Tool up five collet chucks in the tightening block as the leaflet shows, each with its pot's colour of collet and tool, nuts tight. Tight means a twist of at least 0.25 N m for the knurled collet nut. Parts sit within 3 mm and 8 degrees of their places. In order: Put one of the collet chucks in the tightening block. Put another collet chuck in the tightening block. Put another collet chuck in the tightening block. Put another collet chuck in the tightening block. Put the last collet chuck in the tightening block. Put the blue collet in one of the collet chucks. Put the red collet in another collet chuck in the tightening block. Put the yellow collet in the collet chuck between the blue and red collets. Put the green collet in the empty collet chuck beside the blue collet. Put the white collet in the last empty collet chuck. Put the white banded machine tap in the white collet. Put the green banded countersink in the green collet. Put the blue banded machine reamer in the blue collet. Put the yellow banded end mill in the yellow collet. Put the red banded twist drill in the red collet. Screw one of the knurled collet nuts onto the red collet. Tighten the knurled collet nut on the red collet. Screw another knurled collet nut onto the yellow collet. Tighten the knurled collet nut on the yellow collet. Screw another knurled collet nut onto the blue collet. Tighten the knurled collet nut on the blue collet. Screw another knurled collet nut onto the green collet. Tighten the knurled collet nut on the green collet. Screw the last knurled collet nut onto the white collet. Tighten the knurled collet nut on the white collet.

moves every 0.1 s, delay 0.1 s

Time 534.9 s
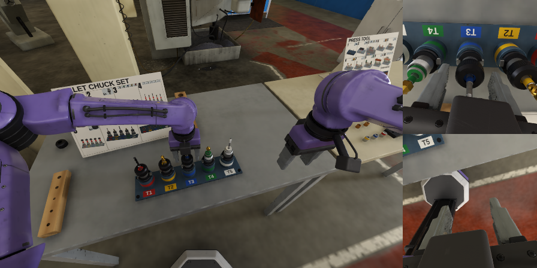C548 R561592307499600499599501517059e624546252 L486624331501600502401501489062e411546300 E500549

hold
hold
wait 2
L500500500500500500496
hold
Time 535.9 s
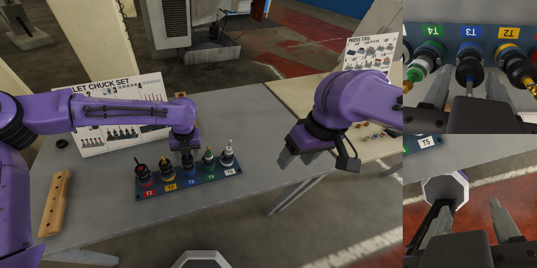C548 R561592307499600499599501517059e624546252 L486624331501600502401501489054e411546300 E500549

L500500500500500500496
hold
L500500500500500500496
hold
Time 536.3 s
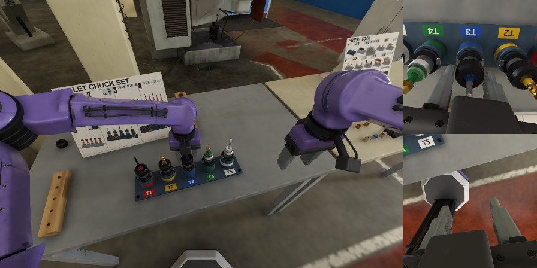C548 R561592307499600499599501517059e624546252 L486624331501600502401501489046e411546300 E500549

L500500500500500500496
hold
hold
hold
L500500500500500500496
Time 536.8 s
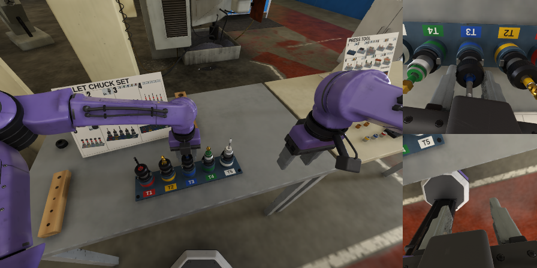C548 R561592307499600499599501517059e624546252 L486624331501600502401501489041e411546300 E500549

hold
hold
hold
hold
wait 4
